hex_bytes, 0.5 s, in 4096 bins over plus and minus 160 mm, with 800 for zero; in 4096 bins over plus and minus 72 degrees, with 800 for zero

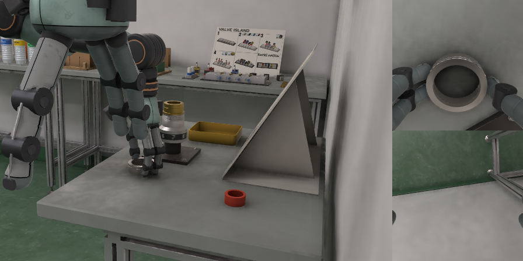R -90 107 340, 0 100 0, 39 0 92, 126, tips 0 -75 146, 12 74 147, -12 74 147. L -100 304 825, 0 100 0, -53 0 85, 52, tips 0 35 145, 12 -34 147, -12 -34 147. Base. Camera 1170, 1 27 96, 100 -4 0

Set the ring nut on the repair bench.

8008008008008008000008008008008008008008008008008008008008008008006DE80089480480076A80280075E802800800800
